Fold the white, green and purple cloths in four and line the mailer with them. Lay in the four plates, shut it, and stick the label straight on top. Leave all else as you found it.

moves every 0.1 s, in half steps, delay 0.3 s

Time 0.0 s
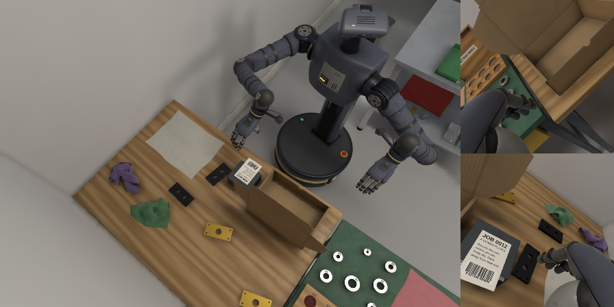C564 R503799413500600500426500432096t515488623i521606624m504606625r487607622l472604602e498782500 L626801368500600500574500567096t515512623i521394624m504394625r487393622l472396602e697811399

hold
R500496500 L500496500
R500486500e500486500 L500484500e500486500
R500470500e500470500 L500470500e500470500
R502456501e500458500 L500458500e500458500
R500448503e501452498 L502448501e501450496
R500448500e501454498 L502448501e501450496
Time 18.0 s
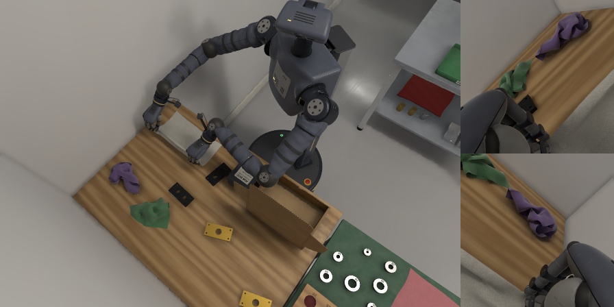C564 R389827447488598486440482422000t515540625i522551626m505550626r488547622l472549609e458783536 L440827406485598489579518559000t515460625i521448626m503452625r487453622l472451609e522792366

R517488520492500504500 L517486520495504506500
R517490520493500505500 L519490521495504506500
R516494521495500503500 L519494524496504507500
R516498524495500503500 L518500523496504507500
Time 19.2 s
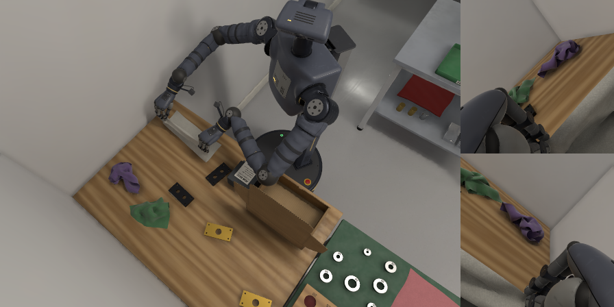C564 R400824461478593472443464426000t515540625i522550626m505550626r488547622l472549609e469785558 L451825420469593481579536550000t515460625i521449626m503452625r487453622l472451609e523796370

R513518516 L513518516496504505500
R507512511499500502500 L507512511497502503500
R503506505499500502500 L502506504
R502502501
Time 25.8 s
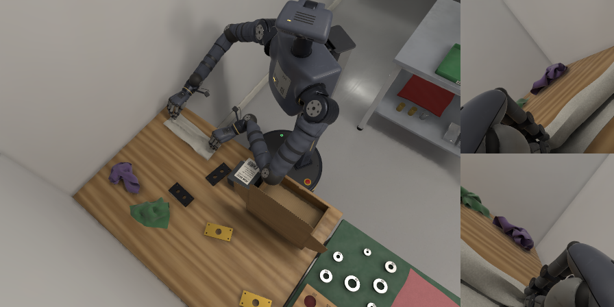C564 R408838470461577449453436439000t515540625i521550626m505550626r488547622l472549609e484792568 L458838429446581476574559534000t515460625i521449626m503452625r487453622l472451609e529803373

Rt501484499i500516499m500513499r500520501l502514500 L500498500t500516500i499484499m500481501r500485500l500483500
R502498501t500482501i500515499m500513501r500512500l502510499 Lt500518501i499485498m500484500r501492499l501490499
Rt500491500i500507499m500507500r500505499l501505499 Lt500509501i500493500m500493500r501496499l501494499
Rt500498500i500502500r500501499 Lt500502500i500499500m500499500
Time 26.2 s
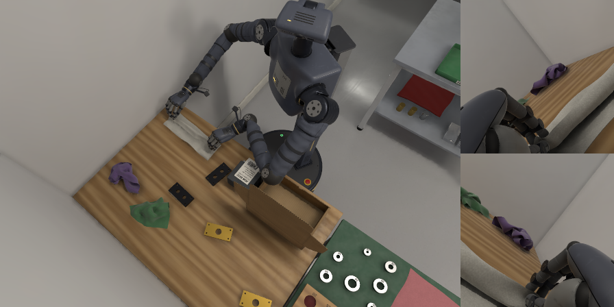C564 R408838470461577449453436439014t516533624i521562626m504562625r487564622l472565610e484792569 L458838429446581476574559534014t515467624i521438626m504438625r487435623l471436610e529803373

Ri500499500l500502500 Lr500498500
hold
Rm500499500 Ll500499500
R500498500 L502498501
R502494501 L503494503
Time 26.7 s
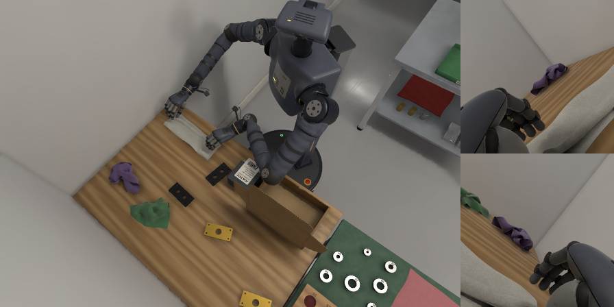C564 R408838471461577449453436439029t515525624i521568625m504569625r487569622l473571609e484792569 L458838429446581476574559534029t515475624i521431625m504431625r488431622l472429609e529803373

R503486505501500498500 L506488508500498497500
R509476511507500495500 L511478512502498494500
R511468515509500492500 L514470517504500493500
R514464514512500492500 L514466517503502490500
R514462514513500490500 L514464514505502488500e485490503
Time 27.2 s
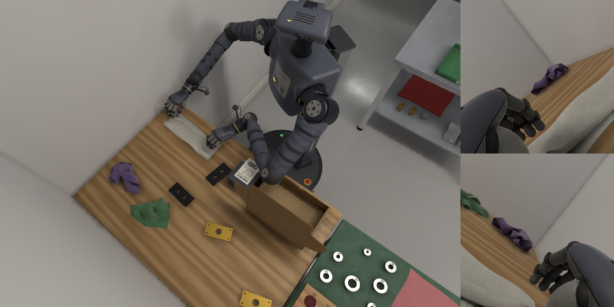C564 R409835472462578451452438438028t515525624i521568625m504568625r487569622l473571609e485790571 L460835431448582476575557535029t515475624i521431625m504431625r488431622l472429609e528803374

R517462511515500489500 L515462513506502487500e484488500
R518460510516500487500 L515460513506504484500e488488498
R522462508519500487500 L518462510508508481500e491488495
R523464507520500486500 L519462508508510481500
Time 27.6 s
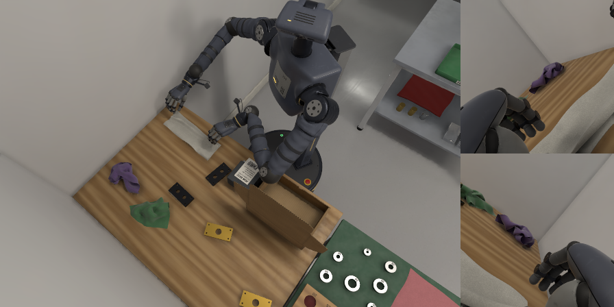C564 R412827475468585459448448432028t515525624i521568625m504568625r487569622l473571609e485785575 L463828434455587480580549535029t515475624i521431625m504431625r488431622l472429609e526802374

R522466505521500484500 L519462503508510478500
R520466504519500484500 L517464501508510478500
R516476503516500487500 L513474500506508484500
R512486502509500492500 L507484501503506490500
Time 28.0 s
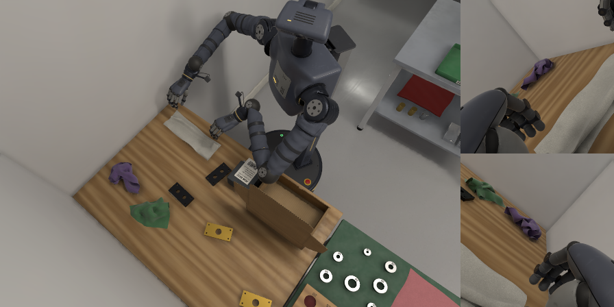C564 R417819477478593472443464426028t515525624i521568625m504568625r487569622l473571609e483778577 L468820436468594488588535532029t515475624i521431625m504431625r488431622l472429609e524799373

R506494502505500497500
L500498500
hold
hold
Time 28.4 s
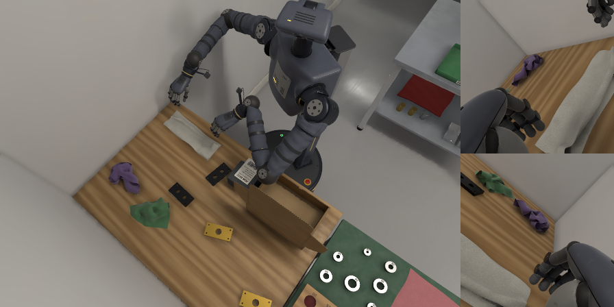C564 R420816478484597479441474424028t515525624i521568625m504568625r487569622l473571609e480776577 L470816436476597492592526529029t515475624i521431625m504431625r488431622l472429609e523798372

R492500494501500498500 L494500495501496498500
R482502487503502497500 L485502487503492497500
R470504477505504494500 L472506474505488491500
R460508469509504492500 L460508464505484488500e495490493
R458512462512504492500 L454512461505482488500
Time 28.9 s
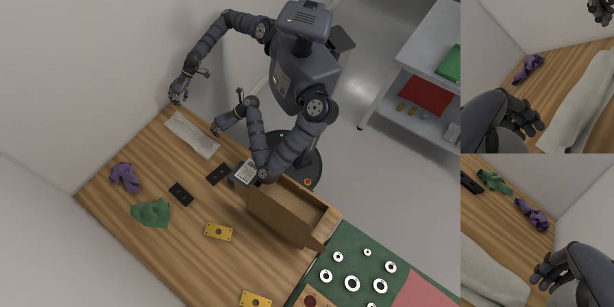C564 R419816477485597480440475424028t515525624i521568625m504568625r487569622l473571609e479777575 L469816436476597492592525531029t515475624i521431625m504431625r488431622l472429609e523798372

R460516464511504493500 L456516465506482490500
R465518468509504492500 L463520469506484490500
R468520473508504494500 L468522473505486491500
R471522475508504496500 L474524475505488491500
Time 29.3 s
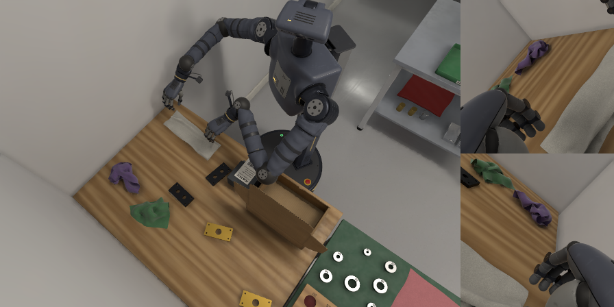C564 R411818471490599487437484424028t515525624i521568625m504568625r487569622l473571609e471783562 L461818429485599493589516542029t515475624i521431625m504431625r488431622l472429609e522797372

R476526479507504495500 L477526478504490493500
R481528482507502495500 L481528482504492493500
R484532484505500497500 L487530484504494495500
R486538486505500497500 L489536485504496495500e507502495
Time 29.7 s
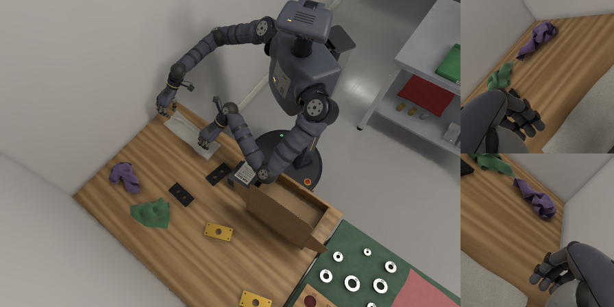C564 R404823466495600494434492425028t515525624i521568625m504568625r487569622l473571609e466786552 L454824423494600496585507552029t515475624i521431625m504431625r488431622l472429609e522797372

R486542488 L492544485504496495500
R489546491504500498500 L492548488503496497500
R495548493503500497500e499508483 L495548490
R497536497501500498500 L497536495501498498500
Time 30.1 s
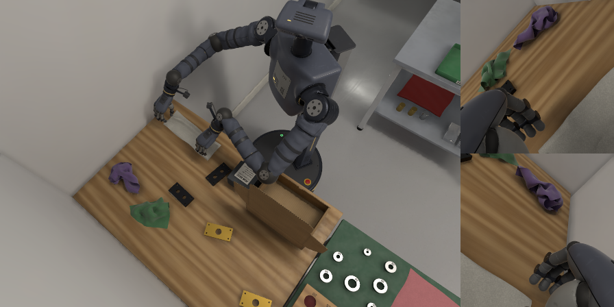C564 R401831462498600498434497425028t515525624i521568625m504568625r487569622l473571609e464788546 L451831420498600499583502555029t515475624i521431625m504431625r488431622l472429609e524798372

R498522499 L500522497
R500510500 L500510500
hold
R502500501
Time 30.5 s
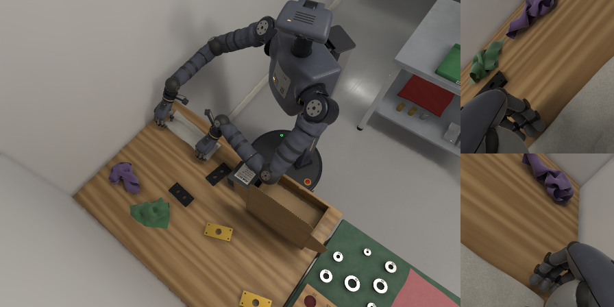C564 R399840461500600500434500425028t515525624i521568625m504568625r487569622l473571609e464790543 L450840418500600500582500557029t515475624i521431625m504431625r488431622l472429609e526800373

hold
hold
R500502500 L500502500
R500504500 L500504500
R500506500 L500506500
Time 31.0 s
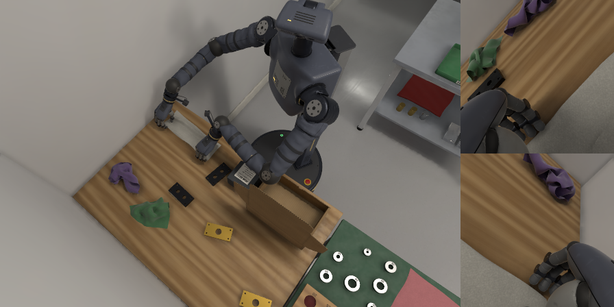C564 R399841461500600500434499425028t515525624i521568625m504568625r487569622l473571609e464790543 L450841418500600500582500557029t515475624i521431625m504431625r488431622l472429609e526801373

R500506500 L500506500
R500506500 L500506500
R500506500 L500506500
R500506500 L500506500
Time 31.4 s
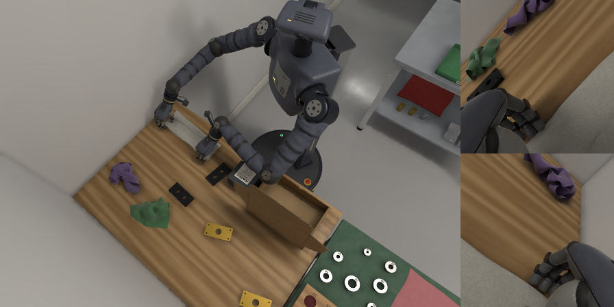C564 R399842461500600500434499425028t515525624i521568625m504568625r487569622l473571609e464790543 L450842418500600500582500557029t515475624i521431625m504431625r488431622l472429609e526801373

R501506498 L502504501
R501506498 L502504501
R500506500 L500506500
R500508500t500503500i500499500r500495500l500494500 L500506500
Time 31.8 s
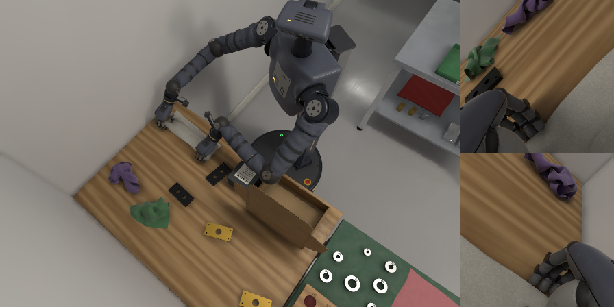C564 R399843461500600500434499425028t515525624i521568625m504568625r487569622l473571609e464791542 L450843418500600500582500557029t515475624i521431625m504431625r488431622l472429609e526801373

R500508500t501508499i500496499m500498500
Rt501513497i500494498m500497499
Rt501511498i500495499r500497500 Lt500501501
Rt500503499i500498500m500498500l500498500
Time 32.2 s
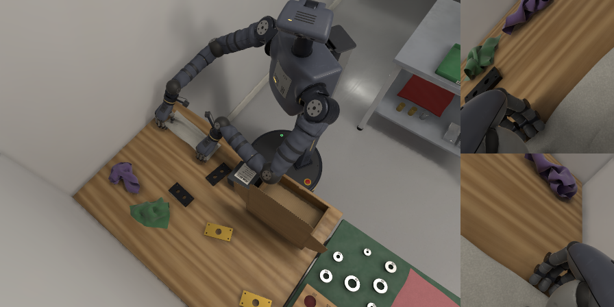C564 R399843461500600500434499425025t515527624i521567625m504568625r487565622l472566609e464791542 L450843418500600500582500557028t515474624i521431625m504431625r488431622l472429609e526801373

Rt500498501r500498500 L501508498
Rt500496502i500500501r500498500l500498500 L501508498
Rt500496502
Rt500498501i500499500m500499500r500498500l500498500 Lt500496500i500503500m500504500r500505500l500504500
Rt500503499i500497499m500497500r500498500l500498500 Lt500495500i500504500m500505500l500505500
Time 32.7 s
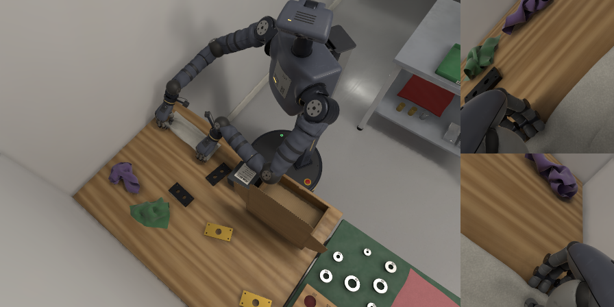C564 R399843461499600499434499425014t516535623i521563625m504564625r487561622l472563609e464791542 L450843418500600500582500557028t515474625i521431625m504431625r488431622l472429609e526801373

Rt500504499i500496499r500498500 Lt500494500i500504500m500505500r500506500l500505500
R500508500l500499500 L500506497t500494500i500504500m500505500r500506500l501505500
Rm500498500r500499500l500499500 Lt501494499i500504500m500505500r500506500l501505500
Rt500503500i500497500r500499500l500499500 Lt501494499i500504500m500505500r500506500l500505500
Rr500499500l500499500 Lt500494500i500505500m500505500r500506500l500505500
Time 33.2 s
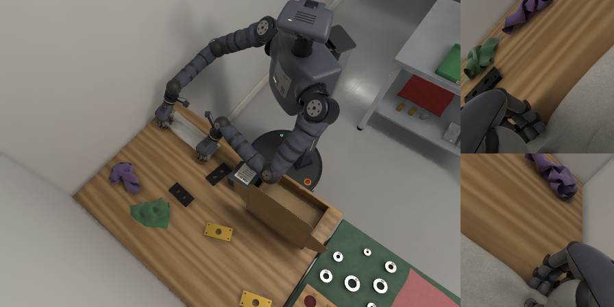C564 R399843461499600499434499425010t515537622i521561624m504562625r487559622l472561609e464791542 L450843418500600500582500557020t514471625i521436625m504437625r488437622l472434609e526801373

Rt500503499i500496499m500498499r500498500l500498500 Li500505500m500505500r500506500l500505500
Rt500503499r500498500l500498500 Lt500495500i500505500m500506500r500506500l500505500
Ri499496499m500498500r500498500 Lt500493499i500505500m500506499r500506499l500505500
Lt500493499i500506500m500506499r500505499l500505500
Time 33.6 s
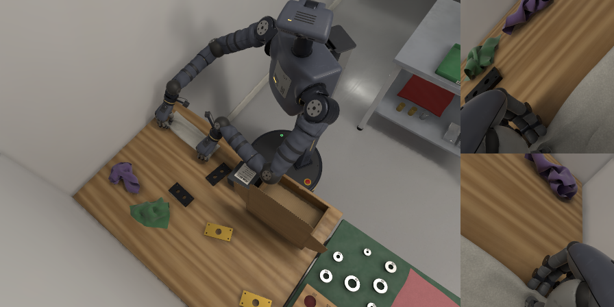C564 R399843461499600499434499425006t515539622i521560625m504560625r487558622l472560609e464791542 L450843418500600500582500557010t515466625i521441625m504442626r487445622l472441609e526801373

R500508503 Lt500497499i500506499m500506499l500505500
Rt500502500m500499500l500499500 Li500507499m500502499l500505500
Rr500499500 Li500507498
Rt500502500m500499500 Lt499496499i500504499m500502499
